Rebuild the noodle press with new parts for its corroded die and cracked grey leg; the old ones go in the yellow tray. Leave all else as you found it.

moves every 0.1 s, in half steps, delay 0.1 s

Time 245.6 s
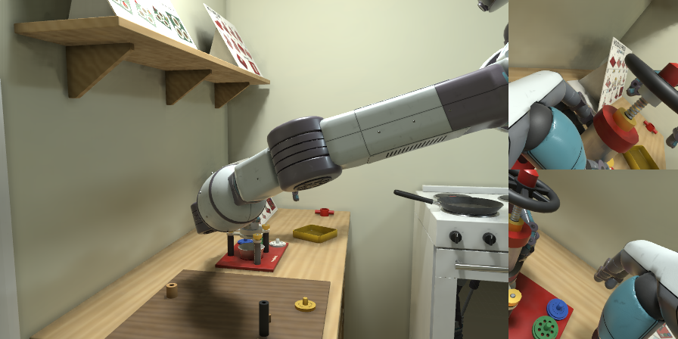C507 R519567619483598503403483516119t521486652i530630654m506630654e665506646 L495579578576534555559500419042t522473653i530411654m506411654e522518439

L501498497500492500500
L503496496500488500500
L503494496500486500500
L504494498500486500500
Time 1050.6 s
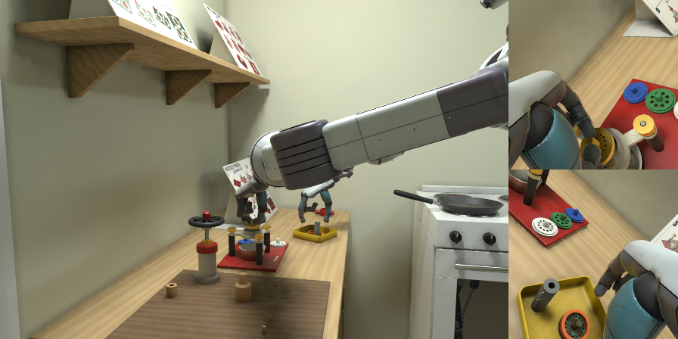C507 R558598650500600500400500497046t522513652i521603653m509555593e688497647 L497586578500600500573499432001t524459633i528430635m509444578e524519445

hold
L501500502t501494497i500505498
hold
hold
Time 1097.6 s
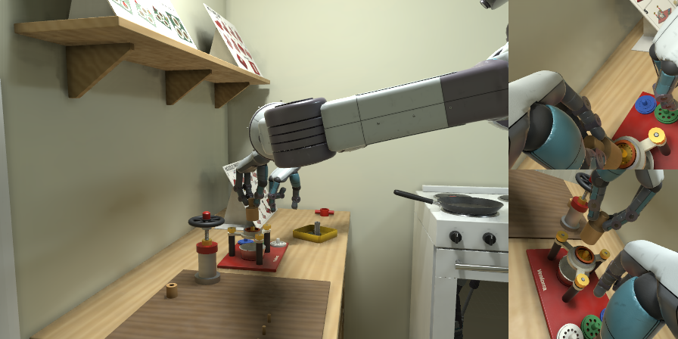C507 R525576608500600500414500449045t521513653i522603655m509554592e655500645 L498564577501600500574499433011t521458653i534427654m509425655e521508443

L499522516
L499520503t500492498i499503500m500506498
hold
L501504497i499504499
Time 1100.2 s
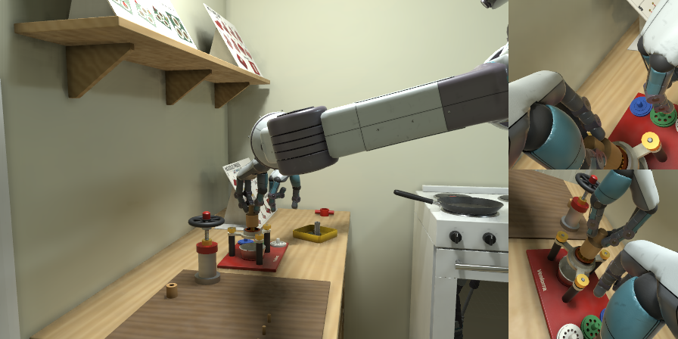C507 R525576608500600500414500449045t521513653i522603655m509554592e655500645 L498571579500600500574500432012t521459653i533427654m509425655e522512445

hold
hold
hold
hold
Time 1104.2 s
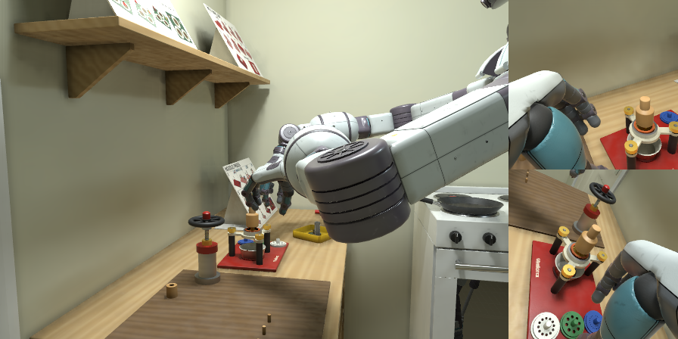C507 R516574620500600500432499426029t521523653i522591654m509554592e641504641 L510563534498588548594518472058t521481654i534403655m509403655e536527385

R487500509500490500500i500499500 L489526443525480496500t500501500i500499500m500499500e548526431
R488498508502490499500t500501500i500501500 L490526445527480495500t501504500i500496500m500496500e550528434
R488498506502488499500t500501500i500499500 L490526445527480495500t501501500i500499500m500499500e551528438
R486500507500488500500t500502500i500498500m500500499 L490526445525480496500t500504500i500497500m500497500
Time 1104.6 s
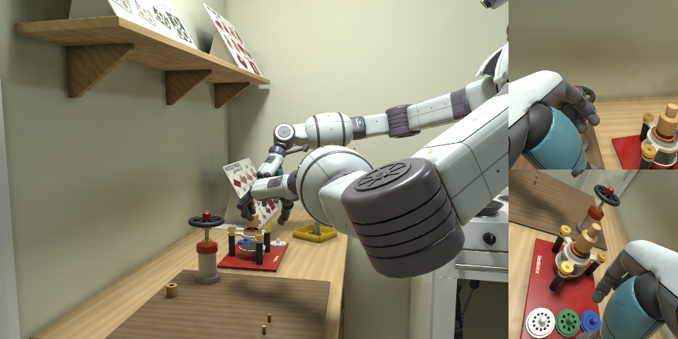C507 R513574621500600500438500422028t522524653i522591654m509554593e638504640 L507567525493579562598518488063t521483654i534400655m509400655e544531374

R486500507500490500500t500504500i500495500m500500496 L487524444525480496500t500501500i500499500m500499500
R485502505500490500500t500502500i500499500m499500500 L488526446525480496500t500503500i500497500m500497500
R487500505500490500500t500503500i500497500m499500500 L488526446525480496500i500499500m500499500
R488498506502490499500t499500500i500500501m500500502 L487528448525478496500t500503500i500498500m500498500e550522461
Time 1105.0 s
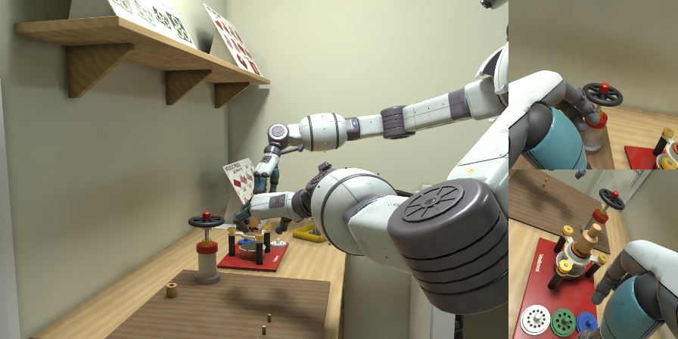C507 R510574623499600499445499416023t522527653i522588655m508554592e631506637 L504571512484565574599515507068t521486654i534398655m509398655e558537360

R486498507502490499500t500502500i500498500 L485530454525478496500e545522470
R485500505500490500500t500506499i501494499m500500497 L468532464525480496500t500502500i500498500m500497500
R485504505499488498500t500501500i500498500m500500501 L452536477525480496500m500498500
R484504504499488498500t500501500i500498500m500500501 L439540491523480497500t500502500i500498500m500498500
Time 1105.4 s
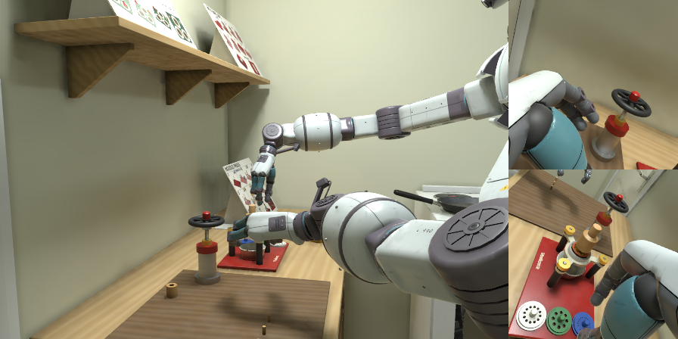C507 R507574624500600500452499412018t522531653i523584654m509554591e625506634 L498577504475551582597509524072t521488654i534396655m509395655e566543356

R485500505500490500500i500501500 L432544499523480497500i500498500m500498500e516554532
R487500505502490499500 L430546504523482497500t500502500i500498500e520564544
R488500506502490499500t500501500i500499500 L434542511523482497500e535586556
R485500506500490500500t500502500i500498500 L443540525517486498500e542596569
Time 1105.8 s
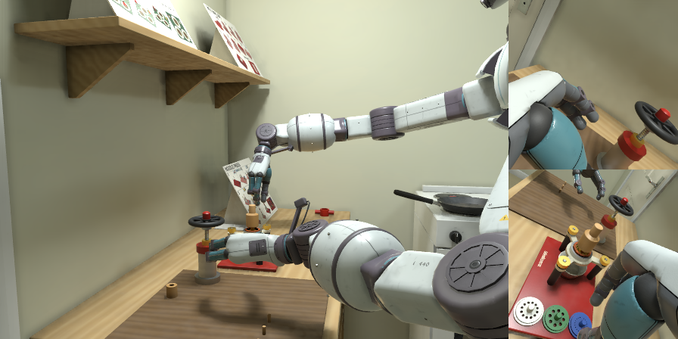C507 R504574625500600500459500409019t521530653i523585655m509554592e619506631 L483586505465538586593502537076t521490654i534394655m509393655e571557364

R488502506500490500500t500504499i500496499m500500497 L454536537508490498500e527578574
R487500505502490499500t500499500i499500500m500500501 L466528547e506550569
R489500505502492499500t500502500i500498500m500501500 L475522549e494532559
R494500501500494500500t500499501i500501501m500500502 L484518539e491522545
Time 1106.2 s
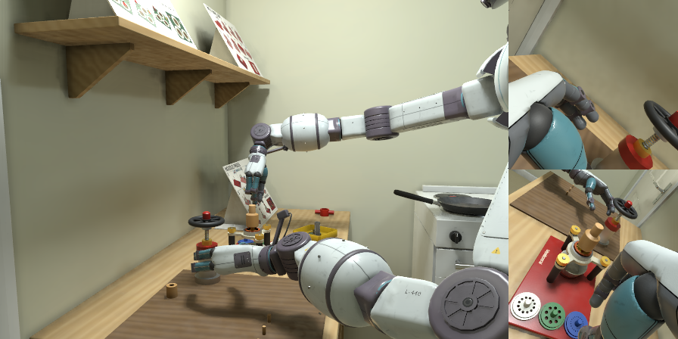C507 R502574626500600500465500406016t522532653i523583654m509554592e614506628 L475591512462535586591499540077t521491654i534394655m509393655e574567375

R496500502500496500500t500501500i500499500 L490510528e493514530
Ri500501500 L495502516e495506516
hold
hold
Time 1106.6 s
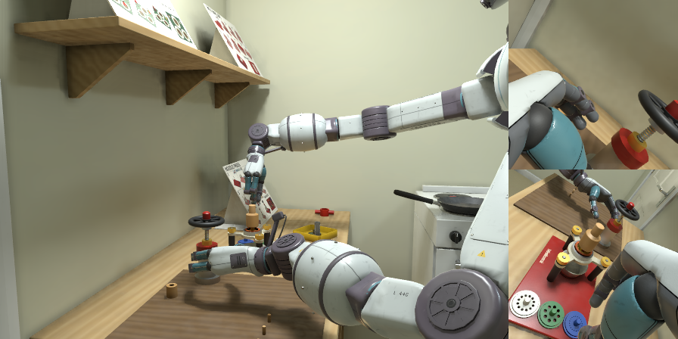C507 R501574626500600500467500406015t522533653i523583655m509554593e612506627 L473594518462535586591500541077t521491654i534394655m509393655e572570382

hold
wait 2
L499500503
L496502506
L496504509
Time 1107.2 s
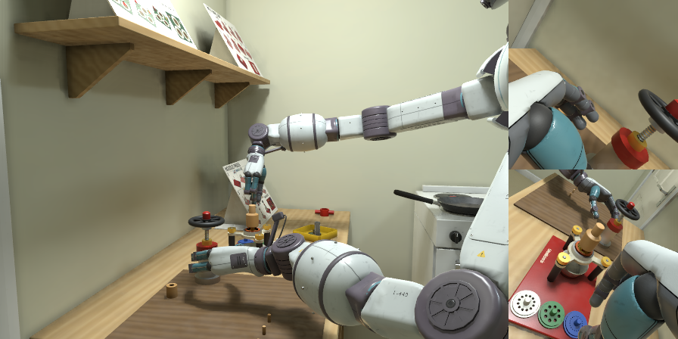C507 R501574626500600500467500406015t522533653i523583655m509554593e612506627 L473594518462535586591500541077t521491654i534394655m509393655e572570382

L495504512
L495502512
L496502509
L496504509
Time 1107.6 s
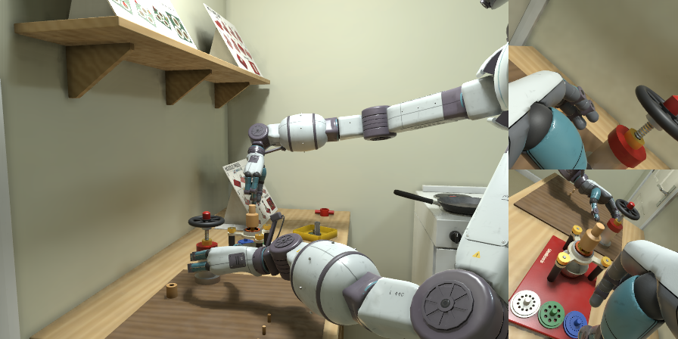C507 R501574626500600500467500406015t522533653i523583655m509554593e612506627 L472594520462535586591500541077t521491654i534394655m509393655e572571385

L496504509
L497504511i500501500m500501500
L497504511t500499500
L494504510t500494500i499503500m500503500
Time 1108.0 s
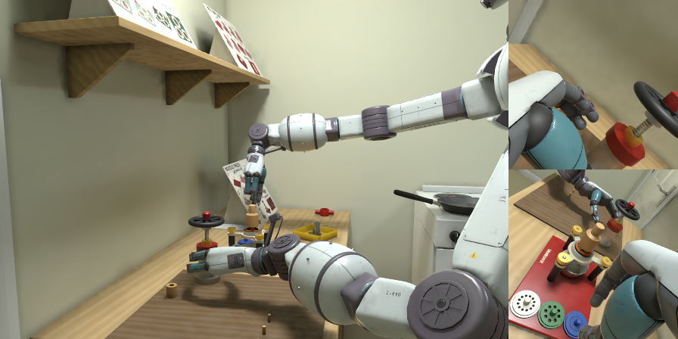C507 R501574626500600500467500406015t522533653i523583655m509554593e612506627 L471595523462535586591500541076t521491654i534394655m509394655e571572388

L494504510t500499500i499500500m500501500
L496504509t500497500i500502500m500502500
L496504509t500502500i500499500m500499500
L496504509e496500509
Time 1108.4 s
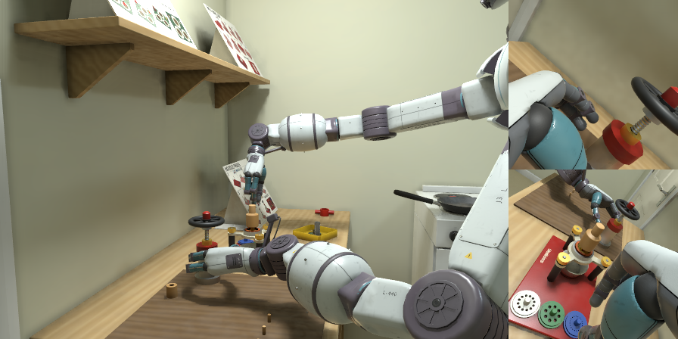C507 R501574626500600500467500406015t522533653i523583655m509554593e612506627 L470596524462535586591500541071t521488654i533396655m509396655e571573390

L497504511i500499500m500499500e496500509
L497506511501500502500e497502511
L497506511e499504512
L497504511500500500500
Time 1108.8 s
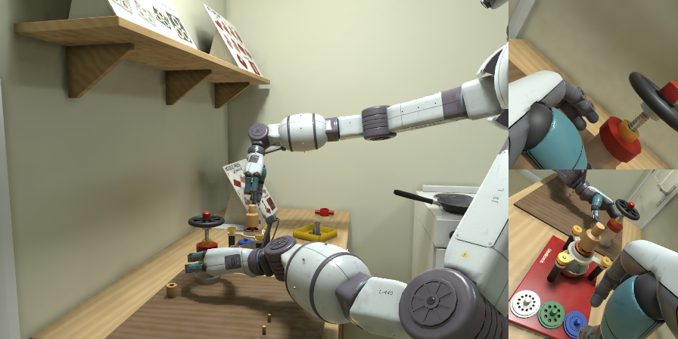C507 R501574626500600500467500406015t522533653i523583655m509554593e612506627 L469597527462534586591500541074t521489654i533395655m509395655e570574392

L497502511i500501500m500501500
L496504509t500499500
L496504509t500494500i500503500m500503500
L496504509t500501500i501500500m500501500
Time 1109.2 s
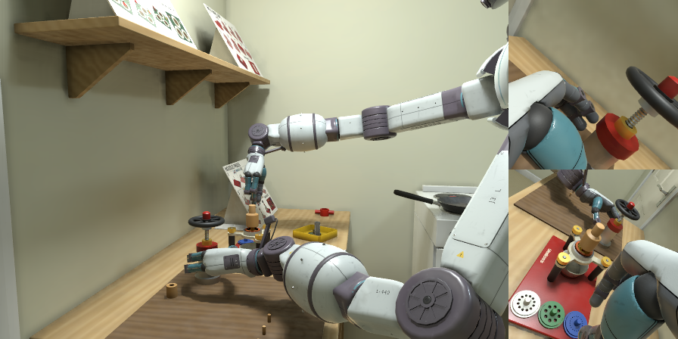C507 R501574626500600500467500406015t522533653i523583655m509554593e612506626 L468598528462534586591500541073t521489654i533396655m509396655e570574394

L497504511t500501500i500499500m500499500
L496504509
L495502507m500499500
hold
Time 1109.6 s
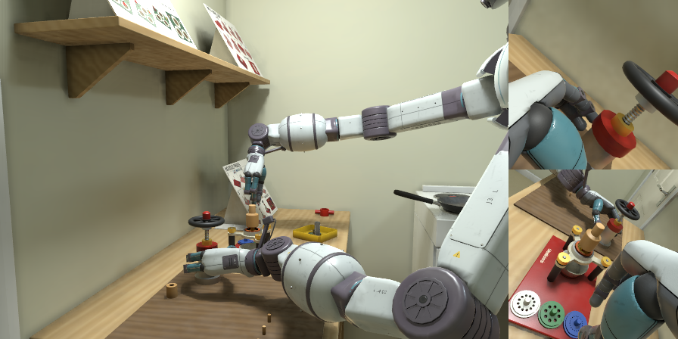C507 R501574626500600500467500406015t522533653i523583655m509554593e612506626 L467599531462534586591500541072t521488654i533396655m509395655e569575397

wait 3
Li500501500m500502500
Lt500497500i500505500m500505500
Lm500505500
Li500505500m500505500
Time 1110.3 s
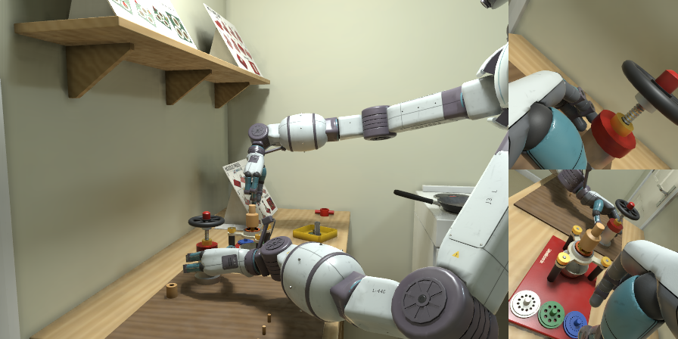C507 R501574626500600500467500406015t522533653i523583655m509554593e612506626 L467599531462534586591500541068t521487654i533398655m509399655e569575397

Lt500497500i500505500m500505500
Lt500497500i500505500m500505500
Lt500497500i500505500m500505500
Lt500496500i500505500m500505500
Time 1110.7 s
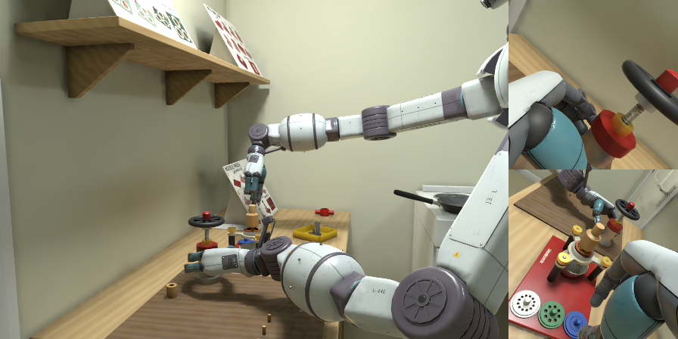C507 R501574626500600500467500406015t522533653i523583655m509554593e612506626 L467599531462534586591500541060t521484654i533404655m509404655e569575397

Lt500496500i500505500m500505500
Lt500496500i500505500m500505500
Lt500495500i500505500m500505500
Lt500495500i500505500m500501500
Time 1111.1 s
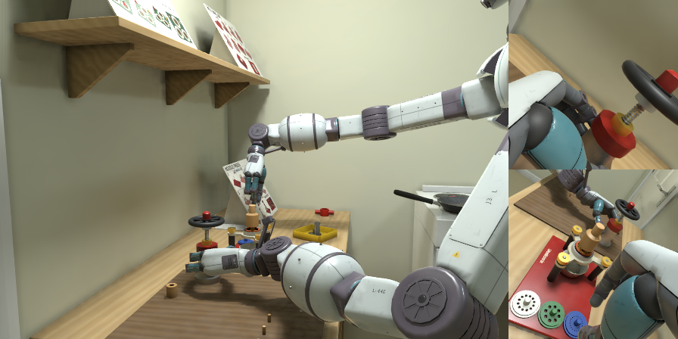C507 R501574626500600500467500406015t522533653i523583655m509554593e612506626 L467599531462534586591500541048t521479654i533411655m509411655e569575397

Lt500494500i500500499
Lt501489498i500505499m500505498
Lt501479496i499511498m499511497
Lt502472493i498516497m499515495
Lm499515495
Lt503471492i499516496m499516495
Li499516496
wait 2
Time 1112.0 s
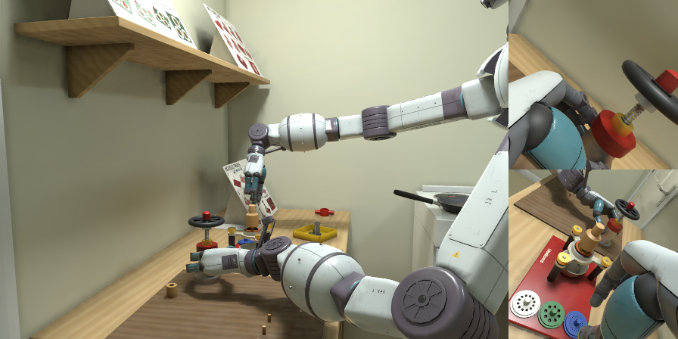C507 R501574626500600500467500406015t522533653i523583655m509554593e612506626 L467599531461534586591500541042t521475653i534413655m509413654e569575397

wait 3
L500498500
L500494500
L502488499
L502484499
L500480500
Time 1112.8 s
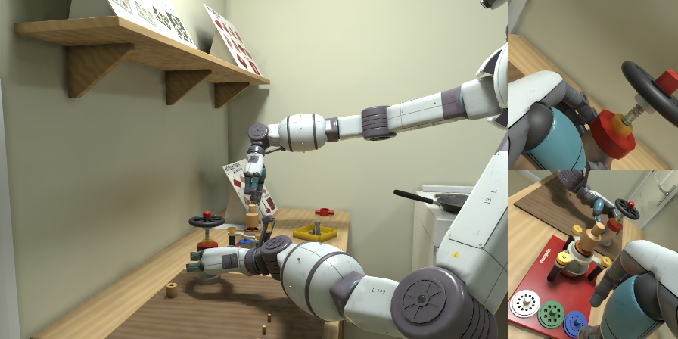C507 R501574626500600500467500406015t522533653i523583655m509554593e612506627 L467598531462535586591500541042t520476653i534413655m508413654e569575397

L500482500
L502484499
L502488499
hold
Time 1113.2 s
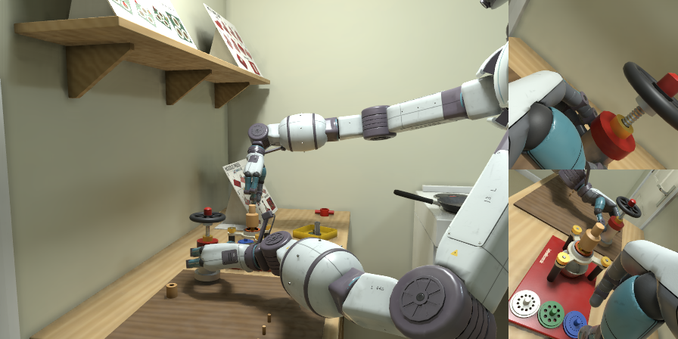C507 R501574626500600500467500406015t522533653i523583655m509554593e612506627 L467595531462535586591500541042t519476653i533414655m508413654e568574397

hold
hold
L502484499t506470493e492492493
L502472499e487486491
L502456499502500499500e483482489
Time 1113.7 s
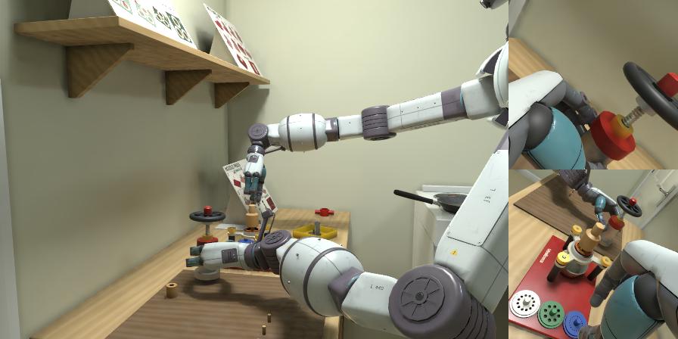C507 R501574626500600500467500406015t522533653i523583655m509554593e612506627 L467593531462534586591500541042t519476653i533414655m508413654e567572396

L502448499e483480489
L502444499e480478488
L501444497
L501442497
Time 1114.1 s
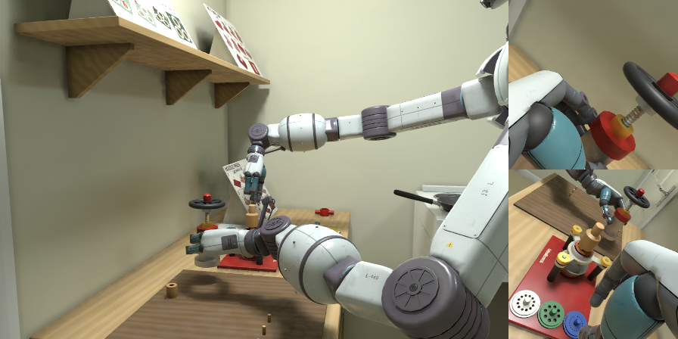C507 R501574626500600500467500406015t522533653i523583655m509554593e612506626 L467583531462534586591499541042t519476653i533414655m508413654e563568394

L501442497501502497500t507470493m500515495
L499442498e477476489
L499442498e476476492
L503444501e479478495
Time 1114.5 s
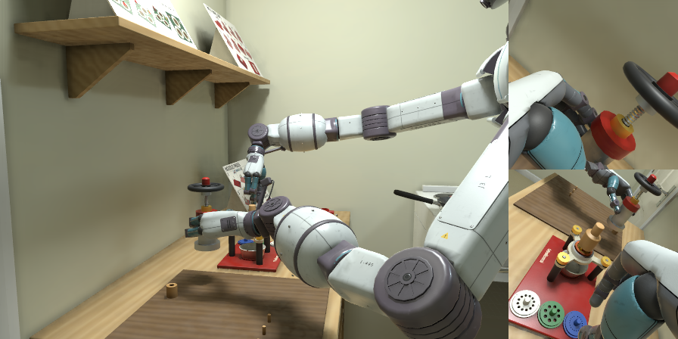C507 R501574626500600500467500406015t522533653i523583655m509554593e612506627 L467572531463534586591498540042t521476653i534414655m509413654e559564392

R500498500 L504442503502500499500e481478498
L504444503e481480498
L505450502e482482500
L507454505e484486504
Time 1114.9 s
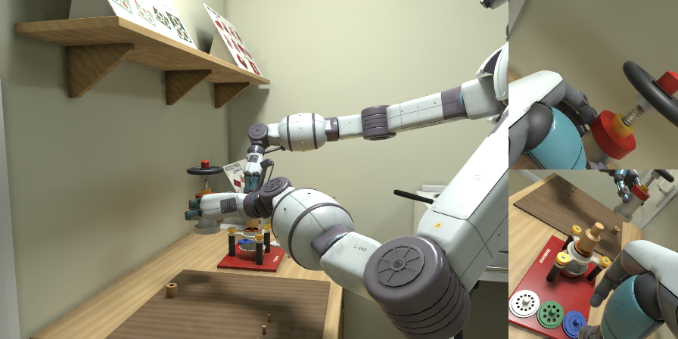C507 R501573626500600500467500406015t522533653i523583655m509554593e611506626 L467562531463534586591497540042t521476653i534414655m509413654e556561391

L508456512502500499500e486488507
L510464515e488492513
L514468520e490496516
L519472524e492498520
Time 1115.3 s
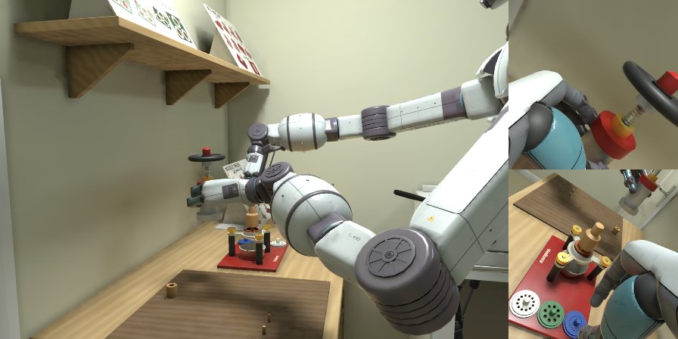C507 R501574626500600500467500406015t522533653i523583655m509554593e611506626 L469553534463534586591496541042t521476653i534414655m509413654e553558394

L523476527e491502522
L525480532e494506528
L527486536e497510533
L530490541e499512537
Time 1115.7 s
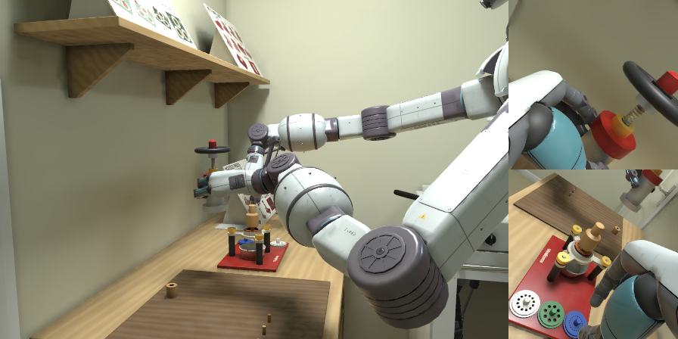C507 R501574626500600500467500406015t522533653i523583655m509554593e611506626 L473550539463534586591496541042t521476653i534414655m509413654e551559398

L533496542e501514538
L533500542e502516539
L531496543e502514539
L531498543e503514541
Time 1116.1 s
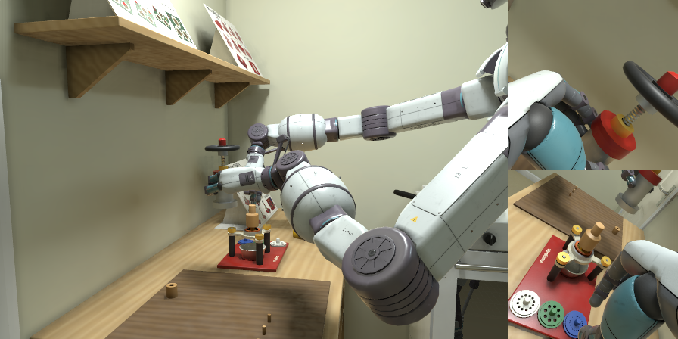C507 R501574626500600500467500406015t522533653i523583655m509554593e611506626 L479549549463534586591497541042t521476653i534414655m509413654e552563408

L533496542e502512539
L534496541e503512541
L533496542e503512541
L532494544e504510543
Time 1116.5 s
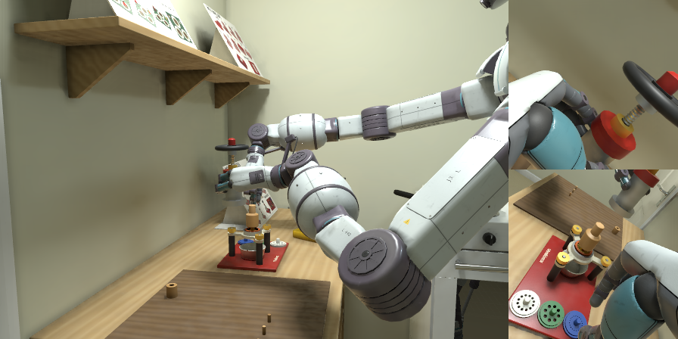C507 R501574626500600500467500406015t522533653i523583655m509554593e611506626 L485549557463534586591496541042t521476653i534414655m509413654e552565415

L532496544e505510545
L532496544e507508544
L533496542e506508542
L533494542e506508542
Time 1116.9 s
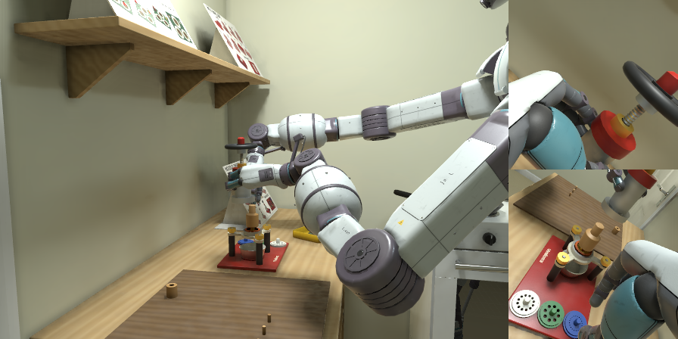C507 R501574626500600500467500406015t522533653i523583655m509554593e611506626 L492549567463534586591497541042t521476653i534414655m509413654e553567424

L532498540e508508541
L526500534e507508532
L518502522t507470493e506506521
L509510509e506506508
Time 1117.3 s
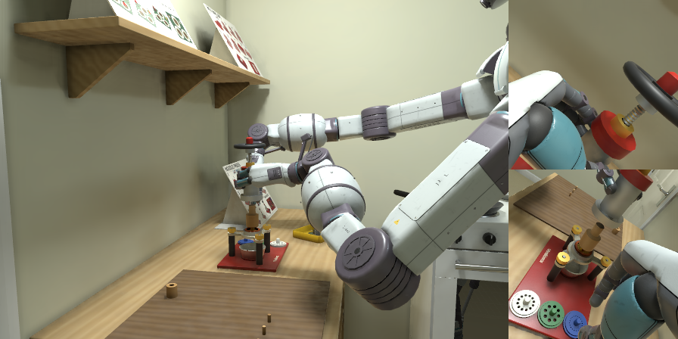C507 R501574626500600500467500406015t522533653i523583655m509554593e611506626 L498549575463534586591497541042t521476653i534414655m509413654e555569433

L505512502e506504499
L502506499e503502496
hold
hold
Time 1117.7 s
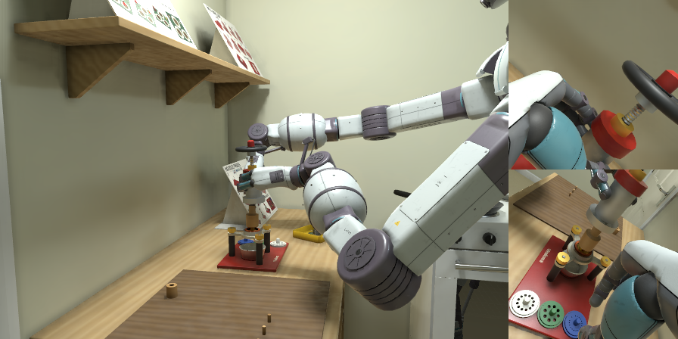C507 R501574626500600500467500406015t522533653i523583655m509554593e611506626 L499552577463534586591497541042t522476653i534414655m509414654e556570434

hold
hold
hold
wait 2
L504496498
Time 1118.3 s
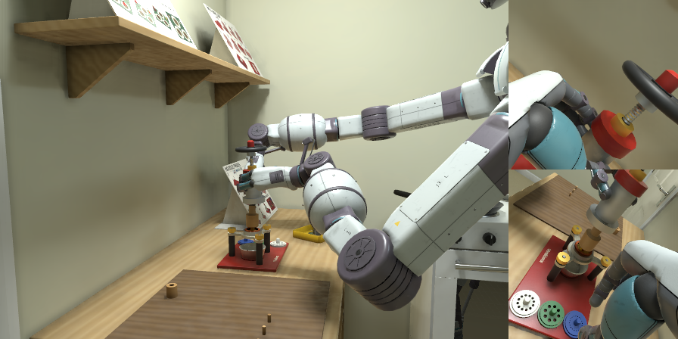C507 R501574626500600500467500406015t522533653i523583655m509554593e611506626 L499552577463534586591497541042t522476653i534414655m509414654e556570434

L504494498
hold
hold
hold
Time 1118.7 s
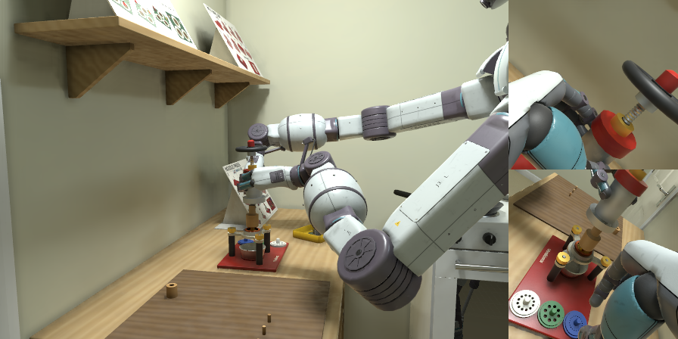C507 R501574626500600500467500406015t522533653i523583655m509554593e611506626 L499552577463534586591497541042t522476653i534414655m509414654e556570434

Lt504469493i498516496
L501498497
L500502496499500503500
L498504496500500504500
L498504496500500504500
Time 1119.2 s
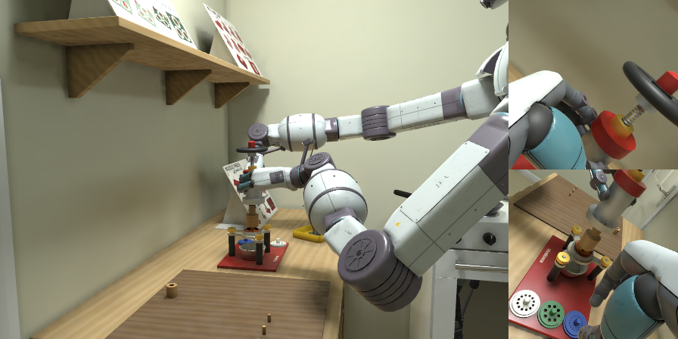C507 R501574626500600500467500406015t522533653i523583655m509554593e611506626 L499553576463534586591498541042t521476653i533414655m509414654e556570433

L498506496500500504500
L499508498498500505500
L497508499
L497506499
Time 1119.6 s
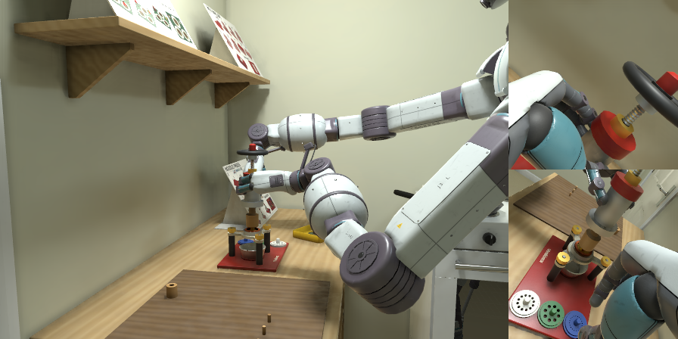C507 R501574626500600500467500406015t522533653i523583655m509554593e611506626 L498555576462534586591501540042t521476653i533414655m509414654e557571432

L499508498
L503508496
L503506496e500500496
L501506497e498498496
